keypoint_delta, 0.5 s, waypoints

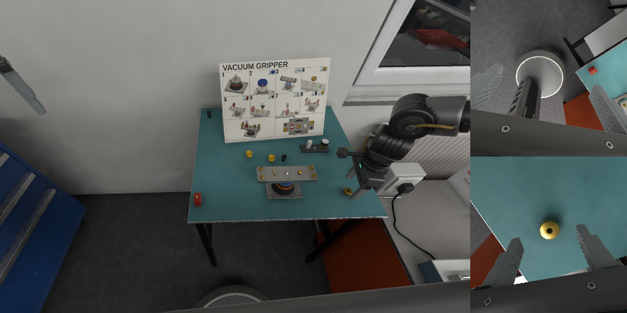R 382 578 345, 0 100 0, 14 0 99, 68. L -368 208 234, 0 100 0, 74 0 67, 110. Base. Camera 628, 0 78 63, 100 0 0

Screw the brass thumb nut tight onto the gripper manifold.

R501536501504500525497500474 L499501501501499498501499498 B500500500
